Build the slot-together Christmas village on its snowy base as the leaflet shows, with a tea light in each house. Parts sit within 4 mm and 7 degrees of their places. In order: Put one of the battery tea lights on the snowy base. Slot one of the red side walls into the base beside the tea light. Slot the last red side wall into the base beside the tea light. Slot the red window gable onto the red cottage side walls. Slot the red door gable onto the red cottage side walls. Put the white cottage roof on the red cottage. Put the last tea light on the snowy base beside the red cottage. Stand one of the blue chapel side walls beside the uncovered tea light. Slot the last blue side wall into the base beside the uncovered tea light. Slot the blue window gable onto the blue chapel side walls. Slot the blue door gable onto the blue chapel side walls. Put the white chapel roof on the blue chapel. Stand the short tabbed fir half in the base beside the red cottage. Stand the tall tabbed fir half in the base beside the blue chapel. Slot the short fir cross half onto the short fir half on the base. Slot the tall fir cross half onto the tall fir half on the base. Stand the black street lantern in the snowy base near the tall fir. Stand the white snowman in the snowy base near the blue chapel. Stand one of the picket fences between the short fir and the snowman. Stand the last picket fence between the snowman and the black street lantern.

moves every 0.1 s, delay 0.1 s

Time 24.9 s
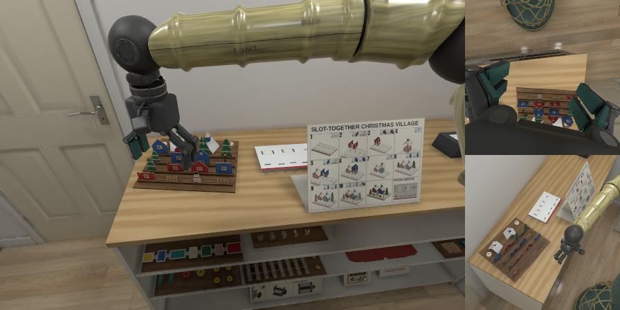C537 R463573348500600500404500528112e581509328 E516538

hold
R500498500
R500493500e500493500
R500486499e500486500
R499480499e500480500
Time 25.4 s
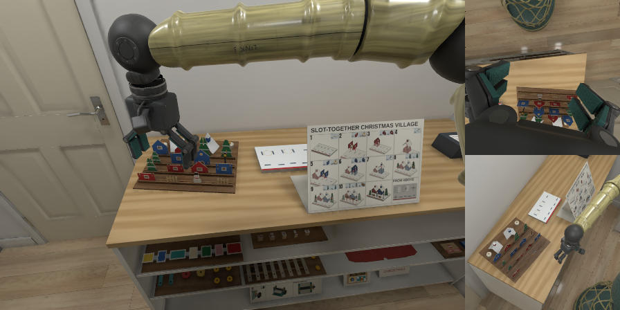C537 R463573348500600500404500528112e581509327 E516538

R499476499e500478499
R500475500e500478499
R500478500e500480500
R500480500e500480500
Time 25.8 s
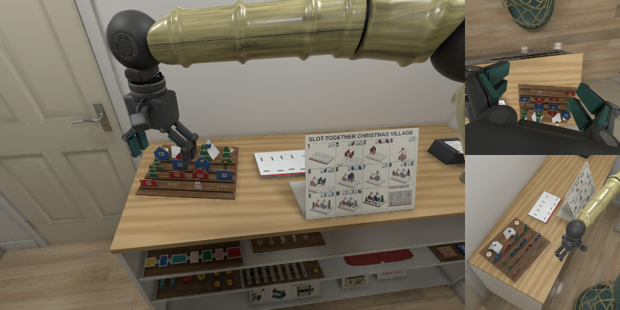C537 R463571348500600500404500528112e581510327 E516538

R500480500e500480500
R500480500e500480500
R500480500e500480500
R500481500e500480500
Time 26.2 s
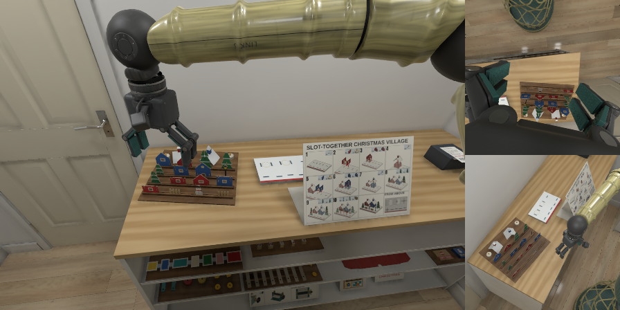C537 R463571348500600500404500528112e581509327 E516538

R500480500e500480500
R499480500e500480500
R499481500e500480500
R500482500e500481501
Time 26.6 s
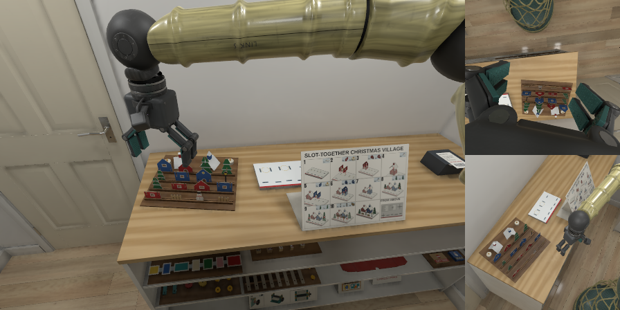C537 R463571348500600500404500528112e580509327 E516538

R500485500e500482502
R500491499e500487501
hold
hold
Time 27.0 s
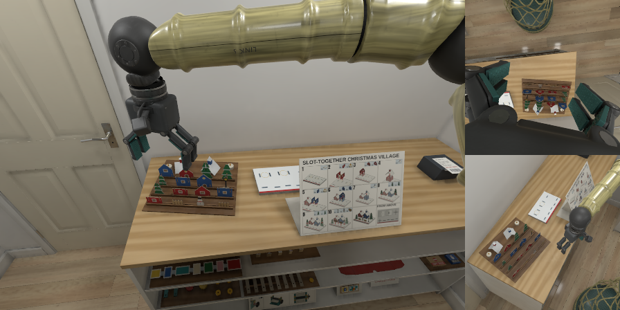C537 R463574348500600500404500528112e581509328 E516537

hold
hold
R500499500
B501500503
B506500512
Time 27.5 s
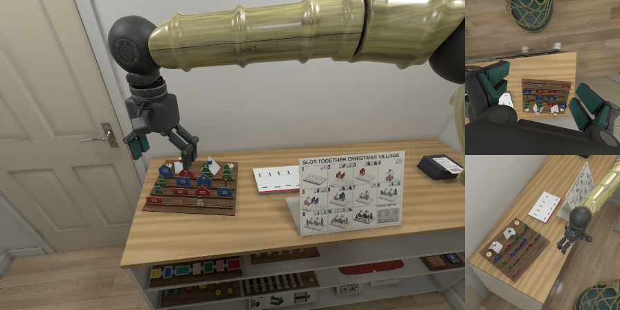C537 R463573348500600500404500528112e580509328 E516538

B512500526
R498501502 B519501540
B525501553
B529502561
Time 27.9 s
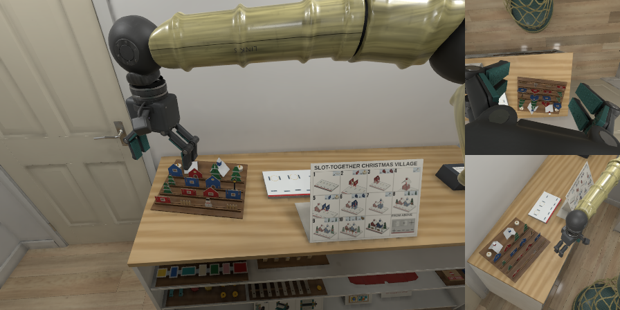C537 R462573348500600500404499528112e580509328 E516538

B532502569
B535502572
R499500500 B535502573
B534502571
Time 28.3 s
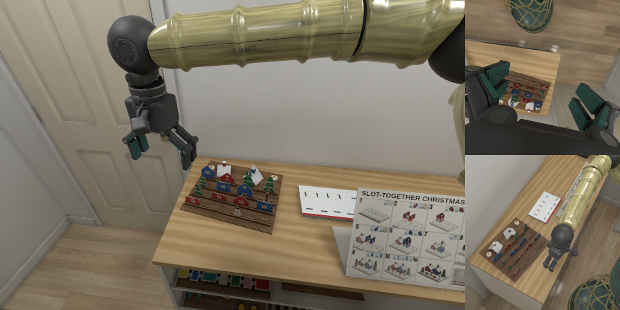C537 R462573348500600500404500528112e577509332 E516538

B531502565
R499499499 B527502557
B522501545
B516501531
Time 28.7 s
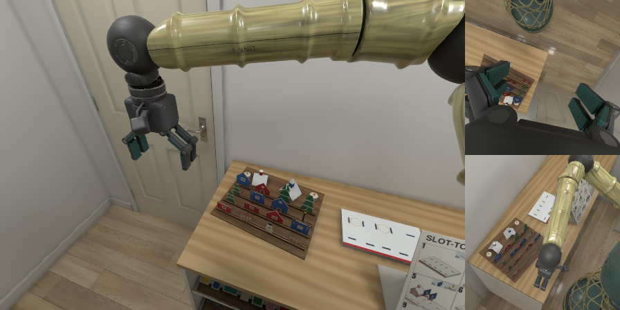C537 R462573348500600500404500528112e579509329 E516538

R502499498 B509500518
hold
R501499498
hold
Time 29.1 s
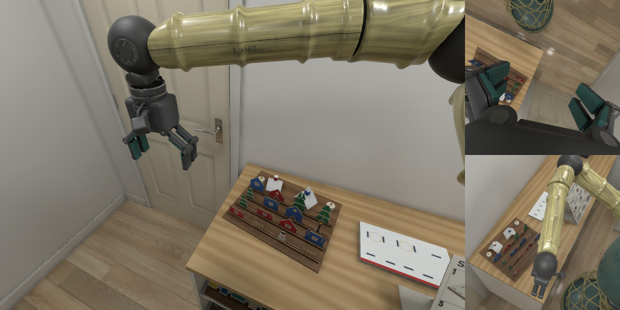C537 R463573348500600500404500528112e580509328 E516538

R500500501
hold
hold
hold
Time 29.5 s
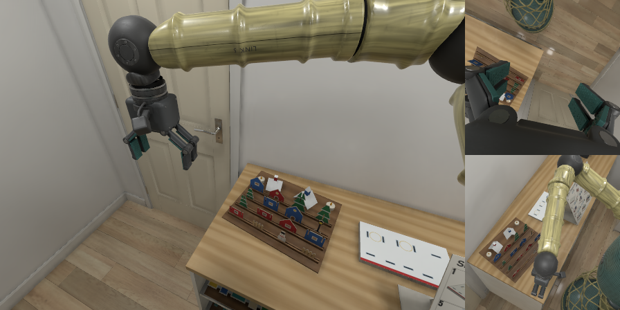C537 R463573348500600500404500528112e581509327 E516538

E492502
E468509
E434518
E403527
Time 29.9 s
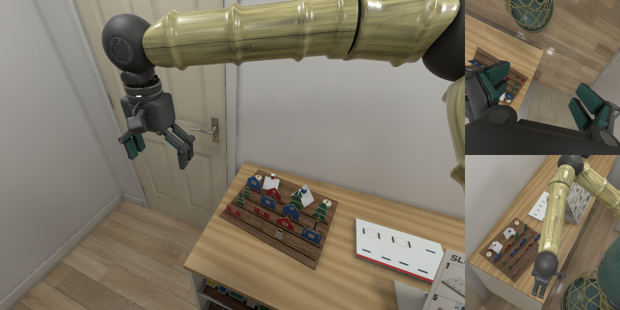C538 R455573345500600500402500522112e574509333 E512539

E385532
E385532
E404527
E438517
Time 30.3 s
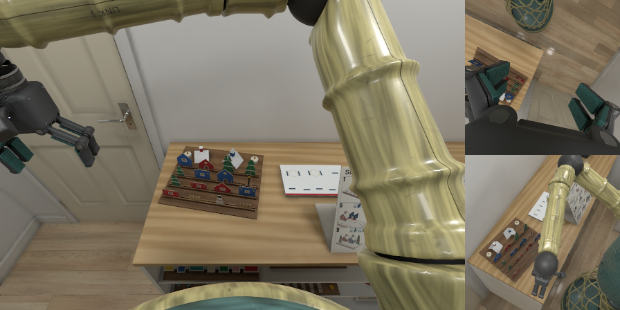C546 R403570309500600500404500470112e513506358 E483547

hold
hold
hold
hold
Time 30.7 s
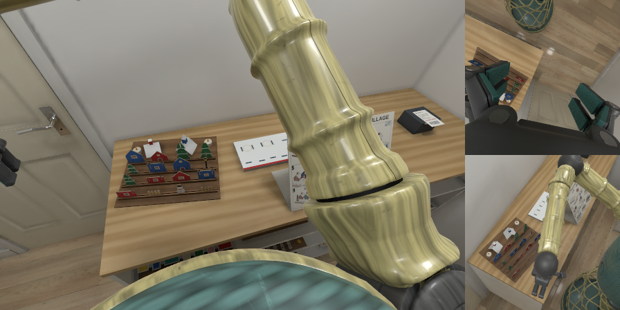C548 R396569299500600500408500460112e499506359 E477549

hold
hold
R501499501500504500500
R502500504500508500500
R506504511500512500500
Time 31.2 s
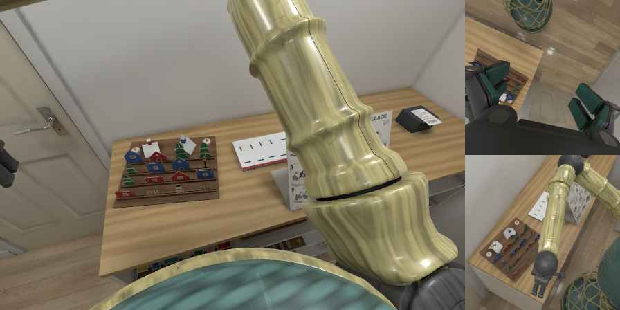C548 R396570300500600500405500468112e500505359 E476549

R511508520500516500500
R518513532500518500500
R523517541500517500500
R525519545500515500500
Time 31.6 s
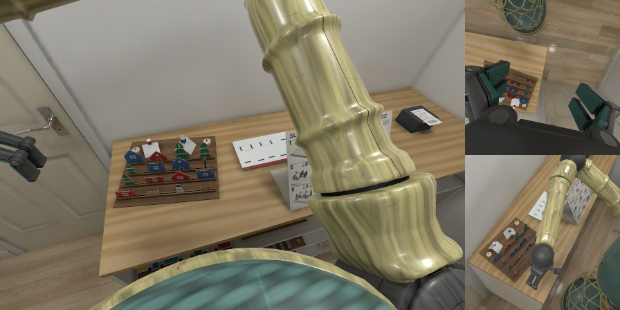C548 R403575312500600500401500490112e511505364 E476549

R525519545500513500460
R525520545500512500460
R525520545500511500460
R525520545501510499468
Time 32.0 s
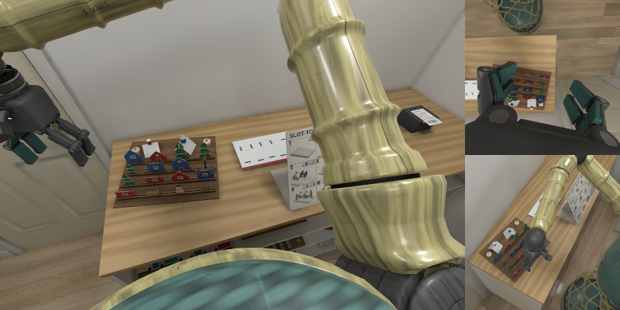C548 R414584332499600499400499508072e526510371 E476549

R525519545501509499500
R525519545500508500500
R525520545500508500500
R526520545501510500500
